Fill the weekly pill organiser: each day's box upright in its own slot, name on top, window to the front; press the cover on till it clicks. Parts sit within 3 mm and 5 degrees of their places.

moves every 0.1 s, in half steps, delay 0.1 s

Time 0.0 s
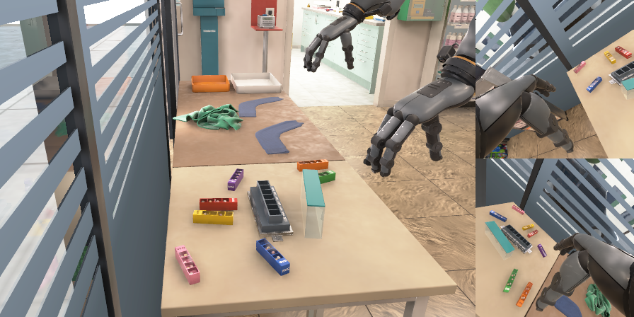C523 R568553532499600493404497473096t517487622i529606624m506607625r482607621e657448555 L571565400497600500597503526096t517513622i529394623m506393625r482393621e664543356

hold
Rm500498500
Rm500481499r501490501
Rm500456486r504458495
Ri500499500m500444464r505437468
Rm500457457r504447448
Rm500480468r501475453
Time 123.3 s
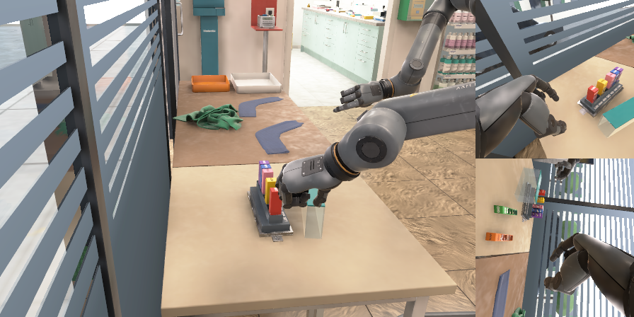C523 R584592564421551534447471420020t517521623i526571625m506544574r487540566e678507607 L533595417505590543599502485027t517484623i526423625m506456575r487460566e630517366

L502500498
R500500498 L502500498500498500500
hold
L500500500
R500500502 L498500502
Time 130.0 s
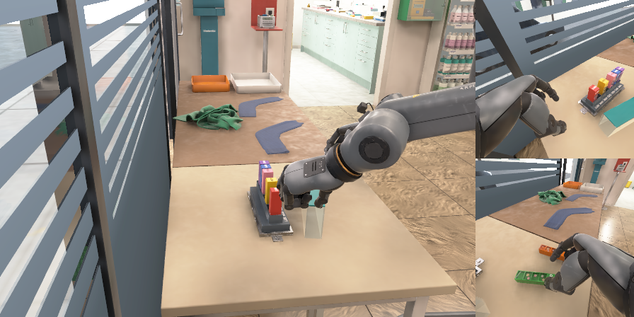C523 R573619524446582480474507596020t517521623i526571625m506544574r487540566e685583547 L533595416505590543599502486027t517484623i526423625m506456575r487460566e630517365

R500512502
R500512500
R502512500
R500510500
R500510500
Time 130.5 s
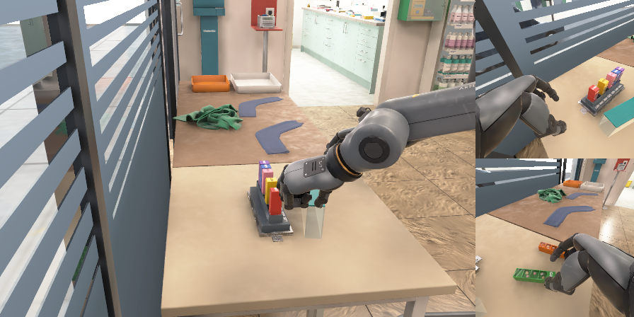C523 R573622524446582480474507596020t517521623i526571625m506544574r487540566e685583548 L533595417505590543599502486027t517484623i526423625m506456575r487460566e630517365

R500510500
R502512500
R500512500
R500512500
R500510500
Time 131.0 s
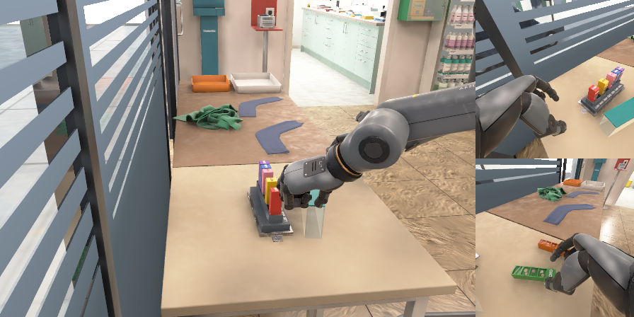C523 R573625524446582480474507596020t517521623i526571625m506544574r487540566e685583548 L533595417505590543599502486027t517484623i526423625m506456575r487460566e630517365

R500512500
R500512502
R500510502
R500510500
R500512500
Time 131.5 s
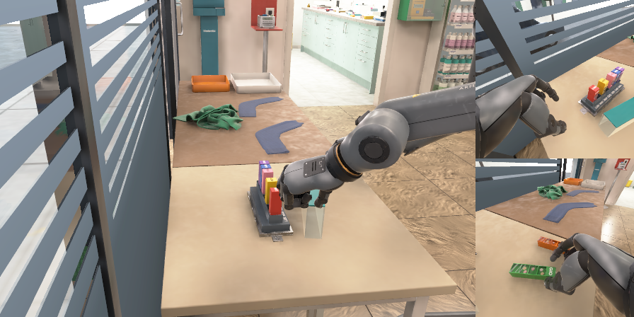C523 R573628524446582480474507596020t517521623i526571625m506544574r487540566e685583548 L533595417505590543599502486027t517484623i526423625m506456575r487460566e630517365

R500512500
R500510500
R502510500
R502510500
R500510502
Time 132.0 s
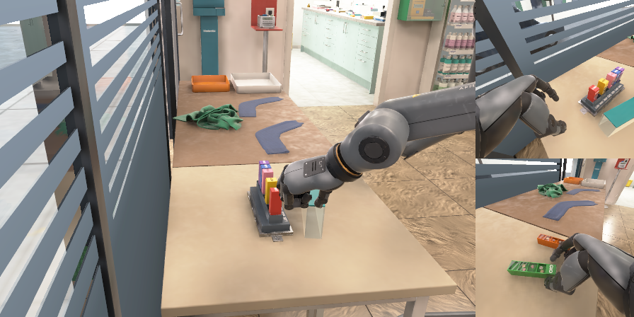C523 R573631524446582480474507596020t517521623i526571625m506544574r487540566e685583547 L533595417505590543599502486027t517484623i526423625m506456575r487460566e630517365

R498508502
R500504500
R500502500
hold
hold
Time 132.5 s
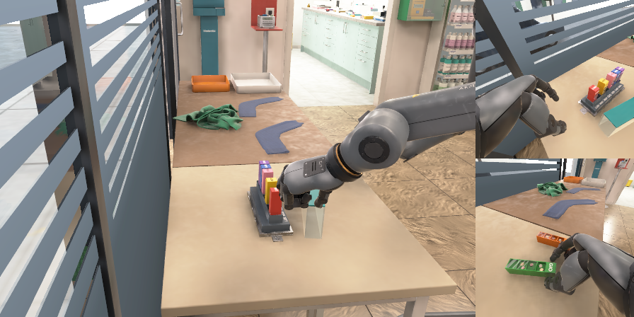C523 R573633524446582480474507596020t517521623i526571625m506544574r487540566e685583547 L533595417505590543599502486027t517484623i526423625m506456575r487460566e630517365

Rt500503500i500498500
Rt500505500i499496500
hold
Rt500504500i499496500
Rt500504500i499496500
Rt500504500i500496500
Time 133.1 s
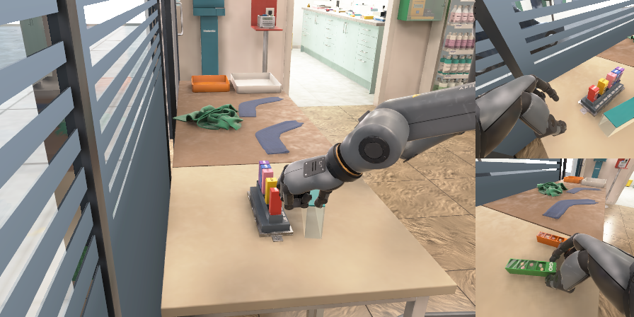C523 R573633524446582480474507596013t517526623i525567625m506544574r487540566e685583547 L533595417505590543599502486027t517484623i526423625m506456575r487460566e630517365

Rt500504500i499496500
Rt500504500i499495500
Rt501502499i500497499
Rt501508498i499492497m500500498r500500498
Rt502514496i499487495m500500497r500500497
Rt502515495i499486495
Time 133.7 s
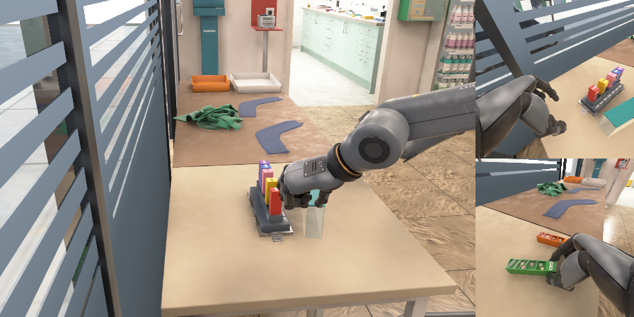C523 R573633524446582480474507596008t517529623i525563625m506544574r487540566e685583547 L533595417505590543599502486027t517484623i526423625m506456575r487460566e630517365

Rt502515495m500500497r500500497
Ri499486495m500500497r500500497
Rt503514496m500500497
Rm500500497r500500497
hold
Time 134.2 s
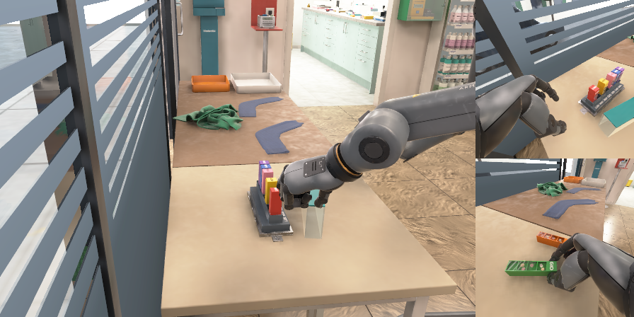C523 R573633524446582480474507596006t515531623i525562624m506544569r487540561e685583547 L533595417505590543599502486027t517484623i526423625m506456575r487460566e630517365

R500498500m500500497r500501497
R500494500
R500486500m500500497r500501498e498500509
R500474500500498500500
R498460500502498502500
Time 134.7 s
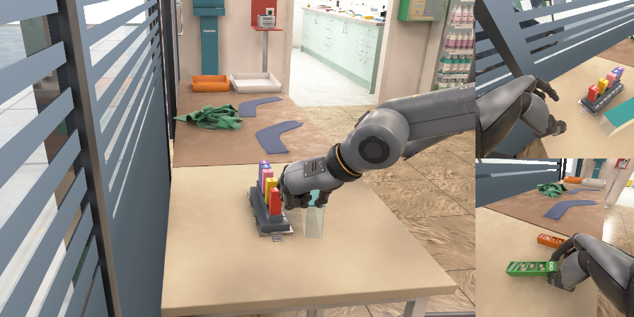C523 R573631524446582480474507596006t515531623i525562624m506544565r487542557e685583548 L533595416505590543599502486027t517484623i526423625m506456575r487460566e630517365

R496444499504496501500t504514496m500501499r500501499
R493432497504494501500
R488422494509490504500
R484418491516484507500e480498519
R479428488522478507500
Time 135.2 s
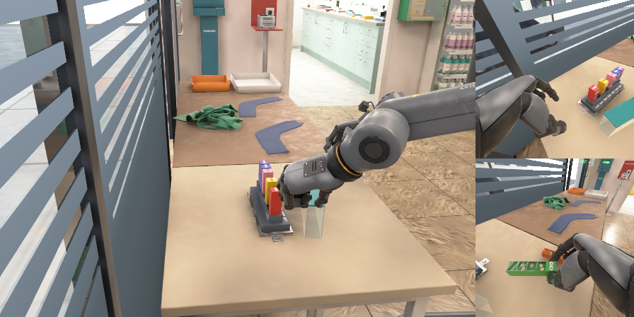C523 R571614523445582481468500595006t516531623i525562624m506545563r486543556e684583549 L533595416505590543599502486027t517484623i526423625m506456575r487460566e630517365

R477442489526474506500
R475454487527472508500
R475462487527472508500
R477468489525474509500
R476472487525474509500
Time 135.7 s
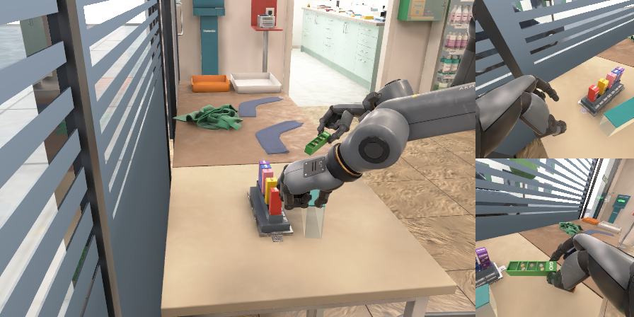C523 R565601520444582487447476581006t516531623i525562624m506545563r486543556e677582556 L533595417505590543599502486027t517484623i526423625m506456575r487460566e630517365

R476476487525472509500e474486537
R475478487525472509500
R475480487525474509500
R475480487527474510500
R476482485527472508500
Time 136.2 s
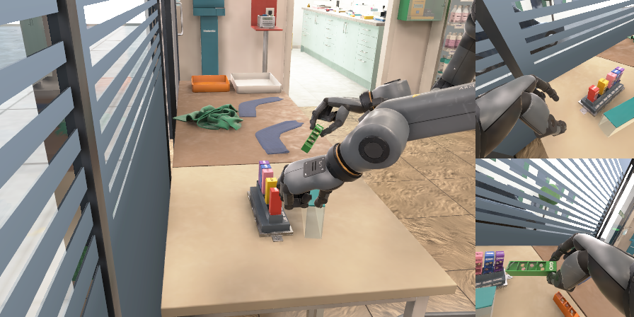C523 R558595517439579492432454557006t516531623i525562624m506545563r486543556e669579565 L533595417505590543599502486027t517484623i526423625m506456575r487460566e630517365

R476482485525472509500
R476484485525472509500
R476486485525472509500e473478533
R476486487525472509500
R476488487527474508500
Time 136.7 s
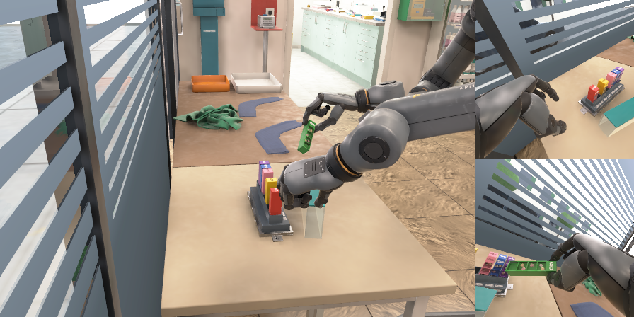C523 R552591514435575495426437525006t516531623i525562624m506545563r486543556e662574572 L533595417505590543599502486027t517484623i526423625m506456575r487460566e630517365

R476490485527474508500t505514496i499485495
R476488483525472509500
R477490481525472509500
R478492476525472509500
R481492470525472509500e465474516
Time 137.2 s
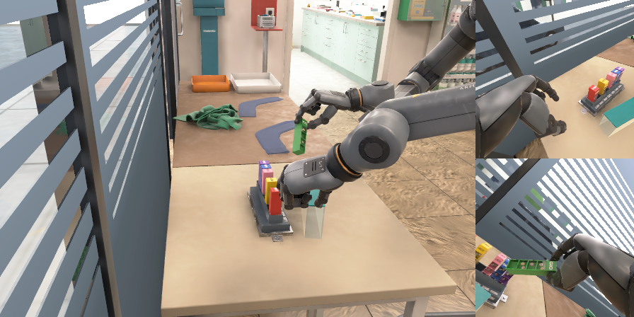C523 R545588509430571496430430489006t517530623i525562625m506545563r486543556e655568578 L533595417505590543599502486027t517484623i526423625m506456575r487460566e630517365

R482492465527472508500
R483492461527474508500
R484492456524474507500
R485490452524472507500
R485492452527472508500
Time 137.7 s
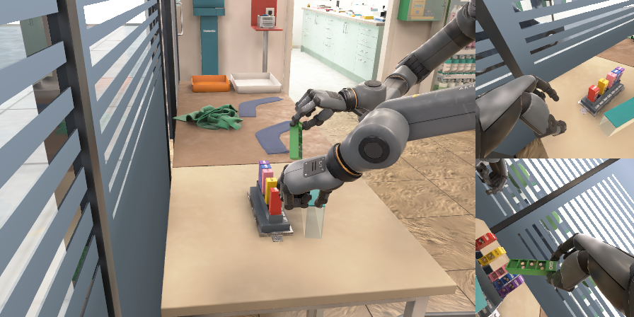C523 R540586499425566495442432456006t517530623i525562625m506545563r486543556e645562580 L533595416505590543599502486027t517484623i526423625m506456575r487460566e630517365

R485492452527472508500
R483492453525472509500
R481494453524472507500e454472494
R481494453526472506500
R479496460527474508500
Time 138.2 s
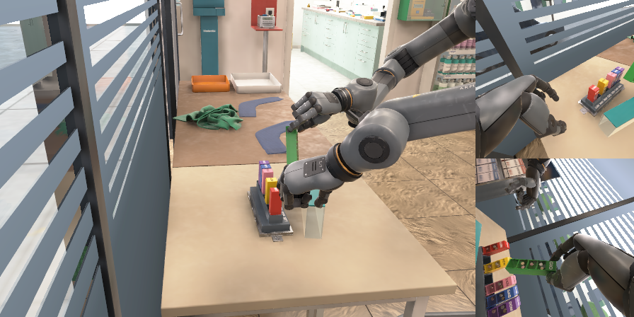C523 R535584487422562491463442427006t517530623i525562625m506545563r486543556e634557578 L533595417505590543599502486027t517484623i526423625m506456575r487460566e630517365

R479498464525472509500
R478498468524472507500
R475500473524474507500
R471500480524474507500
R470500486522476505500
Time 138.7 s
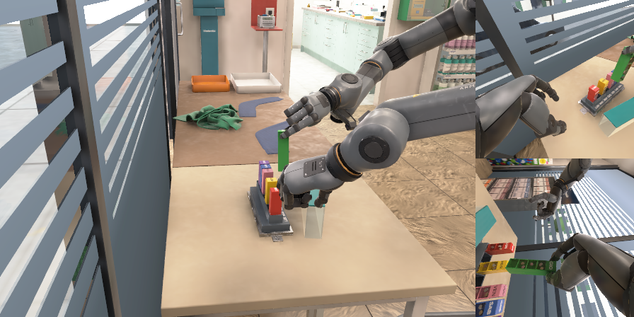C523 R528583478420558485487460409006t517530623i525562625m506545563r486543556e623550574 L533595417505590543599502486027t517484623i526423625m506456575r487460566e630517365

R473504492517480504500
R479510497513486505500
R485510499509490504500t502514496
R490506502506494501500
hold
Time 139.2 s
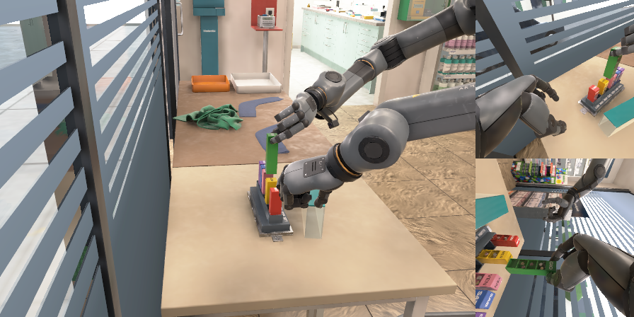C523 R521585476420557482503473404006t517530623i525562625m506545563r486543556e618549570 L533595417505590543599502486027t517484623i526423625m506456575r487460566e630517365

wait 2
R500500500
hold
R500502502498498500500
R499504504496498501500
R499506506496498501500
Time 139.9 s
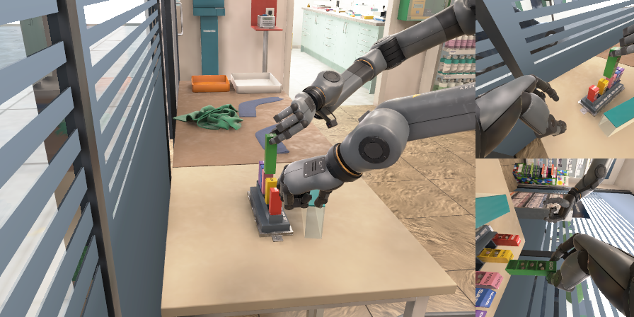C523 R521585477420558481504473404006t516530623i525562624m506545563r486543556e619549569 L533595416505590543599502486027t517484623i526423625m506456575r487460566e630517365

R499504506
R499506504498500498500
R500508502
R502510500500500500500
R500510500
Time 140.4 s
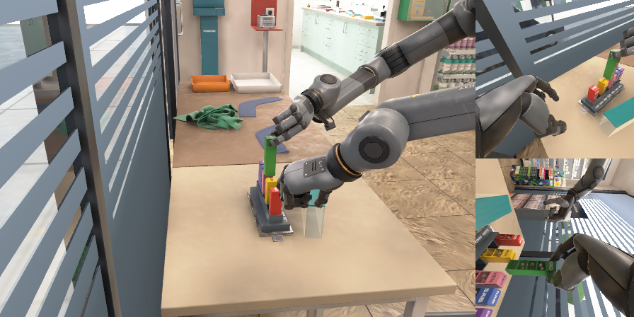C523 R521587478421558479504471404006t516530623i525562624m506545563r486543556e622555568 L533595417505590543599502486027t517484623i526423625m506456575r487460566e630517365

R500512500
R500512502
R502512500
R500510500
R500512500
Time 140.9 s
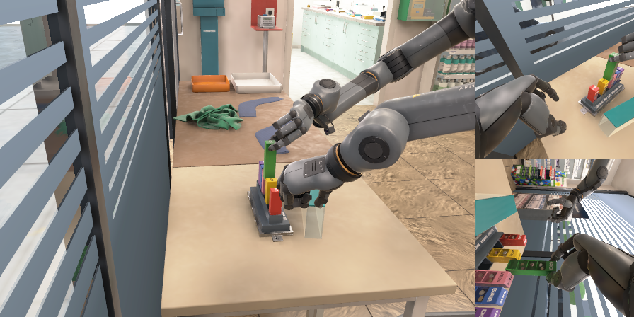C523 R521590478421557479504471404006t516530623i525562624m506545563r486543556e624558566 L533595417505590543599502486027t517484623i526423625m506456575r487460566e630517365

R500512498
R502512498
R500510500
R500510502
R500510500
